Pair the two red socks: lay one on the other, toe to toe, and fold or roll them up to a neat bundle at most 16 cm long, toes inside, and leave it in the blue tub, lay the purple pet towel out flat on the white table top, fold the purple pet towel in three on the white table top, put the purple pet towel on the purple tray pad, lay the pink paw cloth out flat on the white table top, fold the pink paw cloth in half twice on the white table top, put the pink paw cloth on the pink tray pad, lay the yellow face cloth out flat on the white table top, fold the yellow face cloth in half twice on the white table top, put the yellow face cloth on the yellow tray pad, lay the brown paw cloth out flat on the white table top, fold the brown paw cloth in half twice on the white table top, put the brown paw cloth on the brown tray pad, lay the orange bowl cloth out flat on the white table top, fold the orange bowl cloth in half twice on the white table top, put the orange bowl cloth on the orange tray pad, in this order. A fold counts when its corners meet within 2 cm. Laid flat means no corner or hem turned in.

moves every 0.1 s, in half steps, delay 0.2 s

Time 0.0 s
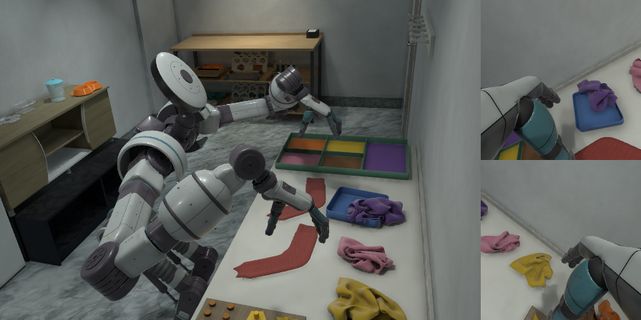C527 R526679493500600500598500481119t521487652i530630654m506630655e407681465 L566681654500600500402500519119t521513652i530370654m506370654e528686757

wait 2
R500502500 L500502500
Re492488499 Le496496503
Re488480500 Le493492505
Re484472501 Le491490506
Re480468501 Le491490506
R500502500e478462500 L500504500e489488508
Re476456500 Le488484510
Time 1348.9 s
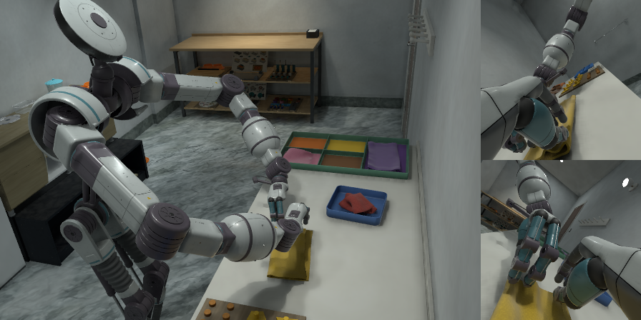C527 R540743590525581553534441573009t521543654i530572655m506572655e440665482 L518745593499583444502556583008t521456653i530428654m506427654e476652725

R500502498 L506506499
R500504500 L506506499t500501500
L506506497
R500502500 L506504497t501502500
L506504497
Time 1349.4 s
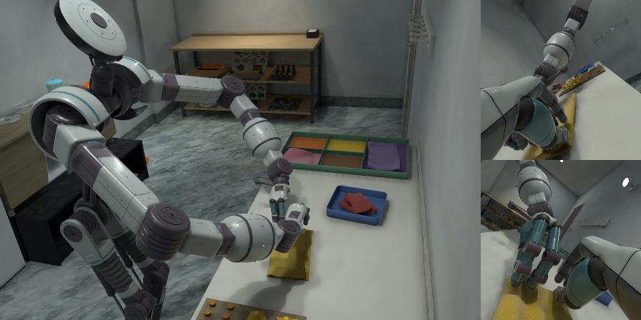C527 R540744590525581553534441573009t521543654i530572655m506572655e440665482 L520746593499583444502556583008t521456653i530428654m506427654e476653724

R500502500 L506504499
R500502500 L504506499
R500504500 L504508499t499501501
L502508498
R500504500 L502508498t498503501
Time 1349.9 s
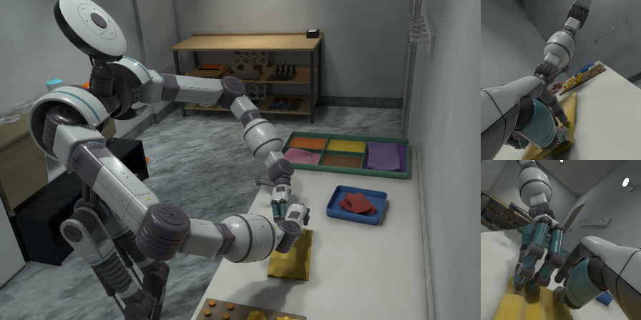C527 R540744590525581553534441573009t521543654i530572655m506572655e440665482 L521747592499583444502556583007t523455653i530428654m506427654e477653722

hold
R500506500 Lt498505501
R500508500 Lt498506502
R500510500
R502508500 Lt498507502
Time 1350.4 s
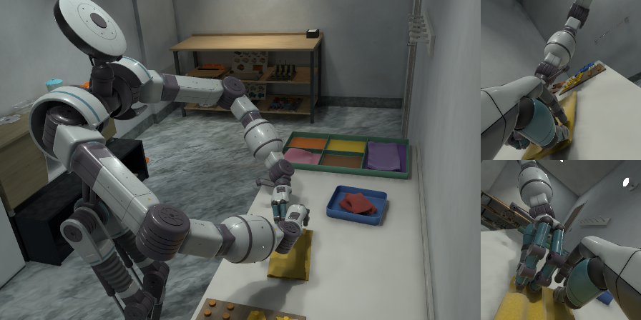C527 R540746590525581553534441573009t521543653i530572655m506572655e439666482 L521748592499583444502556583006t522454653i530428654m506427654e477654722

R502508500
R502506500 Lt497508501
R504504499
R506504499 Lt497508501
R510504498 Lt497508502
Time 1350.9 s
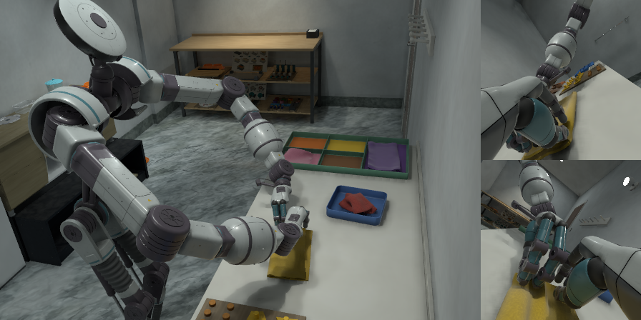C527 R540747590525581553534441573007t521545653i530572655m506572655e439667483 L521747592499583444502556583007t522454653i530428654m506427654e477654722

R512502498t500498500 Lt497509502
R512502498
R510502498t499497501
R512502498t498496501 Lt498509502
R514502498
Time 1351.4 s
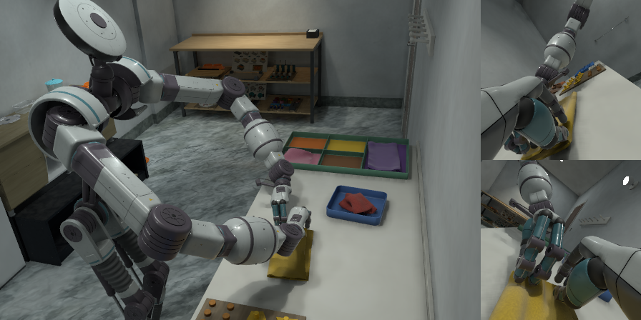C527 R542747589525581553534441573007t523546653i530572655m506572655e441667484 L521747592499583444502556583007t521455653i530428654m506427654e477654722

R512502498 Lt498510502
R510502498t497496501
R510504496
R510504496
Lt499510502
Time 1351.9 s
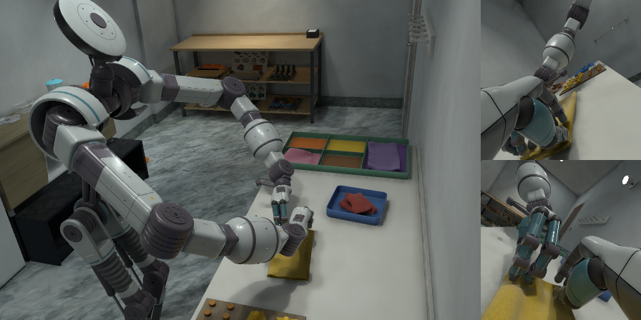C527 R544747589525581553534441573008t523544653i530572655m506572655e442667485 L521747592499583444502556583008t520455653i530428654m506427654e477654722

Rt496496500 Lt500510502
Rt496496500 L500508502
hold
Rt496496501 Lt500511502
R504496497 L500506502t501511502
R504482497t496496501 L500504502
R500470488t497494501i500502500m500502500 L501496504t501512502i500498500m500498500
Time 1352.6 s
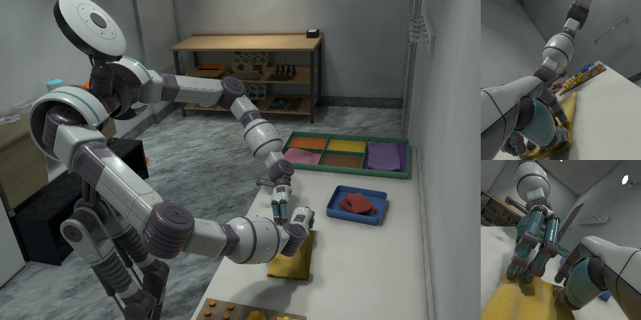C527 R544747589525581553534441573009t521543653i530572655m506572655e442667485 L521747592499583444502556583008t520456653i530428654m506427654e477654722

R493468471t499496500 L501486506t501512502
R485472452498502502500t502499500i500503500m500503500 L501478508502498500500t501513501i500496500m500497500
R479478439495506505500t503501499 L501476508504494501500
R475482437491514506500t503501500i500502500m500503500 L504476510511486502500i500497500m500497500
R472486444488520510500t501499500i500503500m500503500 L506480511517480503500t500497499i500498500m500497500
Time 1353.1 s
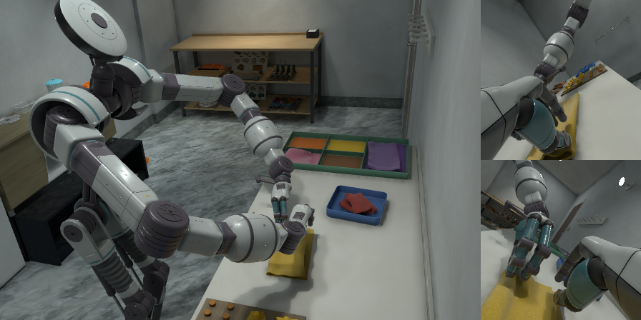C527 R542740580525582551537443574016t520539654i530575655m505575655e438660477 L521743593500584446500554584025t522470655i530424654m505425654e477650724

R469490451486524513500 L508482511519476505500t500495499i500496500m500495500
R471488452484526513500t500496500i500504500m500504500 L512484510519476505500t500494499
R469492453484526513500t500498500i500502500m500502500 L514486510521476504500t500498499i500496500m500496500
R470492457484526513500t500496500i500504500m500504500 L516488509521474502500i500497500
R468496457482526513500t500499500i500501500m500501500 L514490508521474502500t499502500i500497500m500497500
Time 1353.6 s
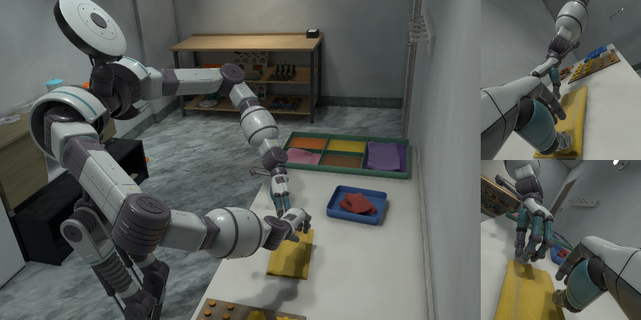C527 R535737566526589536556455570022t521537654i530579655m505579655e432648467 L524739596506591459482542589026t522466654i530420654m505419654e478640727

R470496457482526513500t500495500i500504500m500504500 L513494506521476504500t499503500i500497500m500497500
R474494454484526515500t500498500i500501500m500501500 L513490502519476505500t500503500i500497500m500497500
R477498449487526517500t500495500i500505500m500504500 L512494500517476505500t500503500i500497500m500497500
R480500447489526516500t501499500i500501500m500501500 L510496498516476507500t500503500
R482500444491528516500t501496500i500504500m500504500 L512496498516476507500t500503500i500497500m500497500
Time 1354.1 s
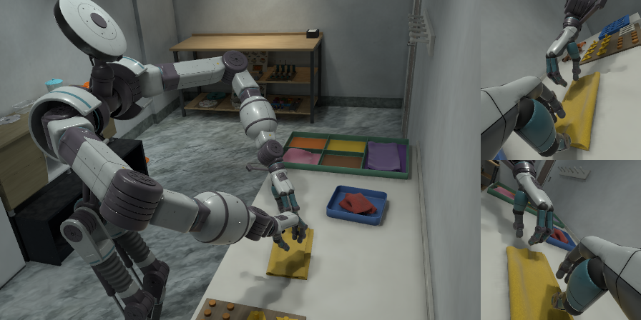C527 R527736552521596517577474557030t521533654i530583655m505583655e431624462 L528737599509597478458523588034t521469653i530415654m505415654e484623720

R482498446491528516500t500499500i500501500m500501500 L510496498513478506500t500503500
R482498446491528516500t500495500i500505500m500505500e498456500 L508498499513478506500t500503500i500497500m500497500
R483498450491528516500t500499500i500501500m500501500 L508498499514478508500t500503500
R485500450492526514500t500496500i500504500m500504500e491480493 L510498496512478508500t500503500i500497500m500497500e513482469
R490500457494522511500t500499500i500501500m500501500e488488492 L510498496509482505500t500503500i500497500e507500484
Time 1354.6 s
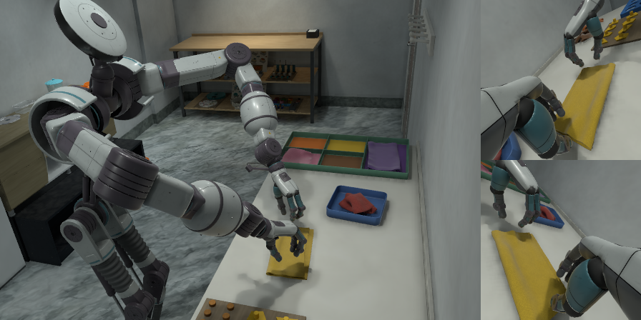C527 R521736537510599505592489537040t521528654i530588655m505588655e430612461 L530736599505599492440510579042t521473653i530411654m505411654e489613710

R490504465494518511500t500496500i500504500m500504500e491496493 L504502497509486505500m500498500e505506491
R497498480495512507500 L504496497506492501500
R499498492 L502498500502496502500
hold
hold
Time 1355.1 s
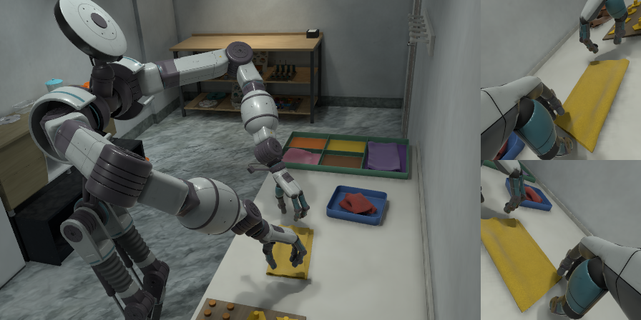C527 R519736529503600501597497524047t521525654i530592655m505592655e428610460 L532736599502600498431503572047t521476653i530408654m505408654e490613708

hold
hold
R503500508500494500500 L497500505498500498500
R507500515500488500500e509500506 L492498512495500495500e485530539
R510500525500480500500t500496500i500504500m500504500e514500510 L487496520493500493500
R511500530500476500500t500499500i500501500m501500500e519498515 L480496528490500492500t500501500i500499500m500499500
